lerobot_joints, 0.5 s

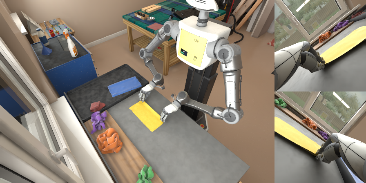R joints 13 41 -76 113 -46 -72 98, 465 -134 22, 47 1 -88, 88 0 47, 0, tips 17 41 135, 25 53 135, 6 54 136, -11 52 132. L joints 15 38 -79 112 -45 -76 98, 466 114 22, 47 1 -88, -88 0 -47, 0, tips 17 -40 135, 26 -52 135, 7 -52 136, -11 -51 131. Torso joints 793. Base. Camera 974 611 1061, -37 -59 -72, -81 58 -7
{"right_j1.pos": 13.1, "right_j2.pos": 41.0, "right_j3.pos": -76.3, "right_j4.pos": 112.9, "right_j5.pos": -45.9, "right_j6.pos": -72.4, "right_j7.pos": 98.0, "right_grip.pos": 0, "right_thumb_x.pos": 16.8, "right_thumb_y.pos": 40.9, "right_thumb_z.pos": 135.5, "right_index_x.pos": 24.6, "right_index_y.pos": 53.5, "right_index_z.pos": 135.4, "right_middle_x.pos": 6.2, "right_middle_y.pos": 53.6, "right_middle_z.pos": 136.3, "right_ring_x.pos": -11.2, "right_ring_y.pos": 51.6, "right_ring_z.pos": 131.8, "left_j1.pos": 15.5, "left_j2.pos": 38.0, "left_j3.pos": -78.8, "left_j4.pos": 112.1, "left_j5.pos": -44.9, "left_j6.pos": -76.5, "left_j7.pos": 97.5, "left_grip.pos": 0, "left_thumb_x.pos": 16.6, "left_thumb_y.pos": -39.7, "left_thumb_z.pos": 135.3, "left_index_x.pos": 25.8, "left_index_y.pos": -51.7, "left_index_z.pos": 134.9, "left_middle_x.pos": 7.2, "left_middle_y.pos": -52.4, "left_middle_z.pos": 135.8, "left_ring_x.pos": -11.1, "left_ring_y.pos": -51.3, "left_ring_z.pos": 131.1, "t1.pos": 792.6, "forward.pos": 0.0, "left.pos": 0.0, "turn_left.pos": 0.0}

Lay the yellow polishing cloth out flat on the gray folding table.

{"right_j1.pos": 11.2, "right_j2.pos": 42.0, "right_j3.pos": -76.6, "right_j4.pos": 115.8, "right_j5.pos": -47.1, "right_j6.pos": -73.6, "right_j7.pos": 97.1, "right_grip.pos": 37, "right_thumb_x.pos": 13.9, "right_thumb_y.pos": 23.1, "right_thumb_z.pos": 134.5, "right_index_x.pos": 24.7, "right_index_y.pos": 77.7, "right_index_z.pos": 135.5, "right_middle_x.pos": 6.6, "right_middle_y.pos": 76.6, "right_middle_z.pos": 135.6, "right_ring_x.pos": -11.3, "right_ring_y.pos": 75.0, "right_ring_z.pos": 132.3, "left_j1.pos": 13.6, "left_j2.pos": 38.9, "left_j3.pos": -79.2, "left_j4.pos": 115.5, "left_j5.pos": -46.1, "left_j6.pos": -78.2, "left_j7.pos": 96.2, "left_grip.pos": 35, "left_thumb_x.pos": 14.3, "left_thumb_y.pos": -23.9, "left_thumb_z.pos": 134.1, "left_index_x.pos": 24.8, "left_index_y.pos": -77.8, "left_index_z.pos": 135.7, "left_middle_x.pos": 6.7, "left_middle_y.pos": -75.2, "left_middle_z.pos": 135.3, "left_ring_x.pos": -11.2, "left_ring_y.pos": -77.3, "left_ring_z.pos": 131.7, "t1.pos": 792.6, "forward.pos": 0.0, "left.pos": 0.0, "turn_left.pos": 0.0}
